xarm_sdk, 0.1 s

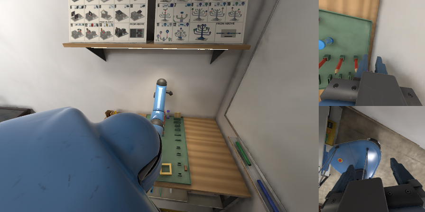R 227 -215 708, 0 0 -100, 0 -100 0, 94. L 453 755 951, 3 30 -95, 60 76 26, 23. Base. Head 60 35. Camera 74 76 1471, 41 71 -57, 87 -50 0
right.set_servo_cartesian([227.1, -214.6, 707.8, 179.9, 0.1, 0.0])
right.set_gripper_position(850)
left.set_servo_cartesian([452.9, 755.1, 951.2, 165.0, -8.7, 144.3])
left.set_gripper_position(206)
base.move(0.0, 0.0, 0.0)
head.move(60.1, 35.0)

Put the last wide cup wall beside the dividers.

left.set_servo_cartesian([495.6, 726.2, 952.4, 165.0, -3.8, 143.3])
base.move(0.1, 0.0, 0.0)
